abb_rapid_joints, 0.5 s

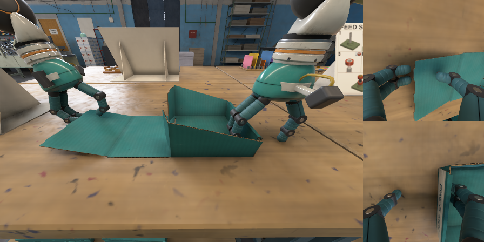R joints 72 58 -67 113 82 -85 -22, 406 -172 897, 0 2 -100, -1 100 2, 90, tips 0 -55 146, 12 53 146, -12 52 146. L joints 67 66 -63 91 -82 73 -54, 486 248 895, 0 -29 -96, 0 -96 29, 44, tips 0 31 130, 12 -30 131, -12 -30 131. Torso joints 487. Base. Head 0 32. Camera 196 0 1066, 85 0 -53, 0 -100 0
T_ROB_R: MoveAbsJ [72.0,58.4,-67.1,112.5,81.8,-85.2,-22.0], vmax, fine, tool0;
T_ROB_R: g_MoveTo 89.8;
T_ROB_R: Set_thumb [0.0,-54.5,145.7];
T_ROB_R: Set_index [11.5,52.5,146.1];
T_ROB_R: Set_middle [-11.5,52.2,146.3];
T_ROB_L: MoveAbsJ [67.3,65.9,-63.4,90.8,-81.7,72.9,-54.1], vmax, fine, tool0;
T_ROB_L: g_MoveTo 43.8;
T_ROB_L: Set_thumb [0.0,31.1,129.7];
T_ROB_L: Set_index [11.5,-30.0,130.5];
T_ROB_L: Set_middle [-11.5,-29.7,130.8];
Set_torso [486.9];
Set_base [0.0,0.0,0.0];
Set_head [-0.1,32.1];

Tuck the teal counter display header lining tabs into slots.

T_ROB_R: MoveAbsJ [72.1,57.4,-68.1,112.0,80.6,-85.8,-21.2], vmax, fine, tool0;
T_ROB_R: g_MoveTo 90.9;
T_ROB_R: Set_thumb [0.0,-53.5,145.7];
T_ROB_R: Set_index [11.5,54.7,147.3];
T_ROB_R: Set_middle [-11.5,55.2,147.3];
T_ROB_L: MoveAbsJ [66.3,66.7,-61.7,89.9,-78.9,72.3,-56.8], vmax, fine, tool0;
T_ROB_L: Set_thumb [0.0,31.0,129.7];
T_ROB_L: Set_index [11.5,-30.1,130.4];
T_ROB_L: Set_middle [-11.5,-29.8,130.7];
Set_torso [486.0];
Set_base [0.0,0.1,0.0];
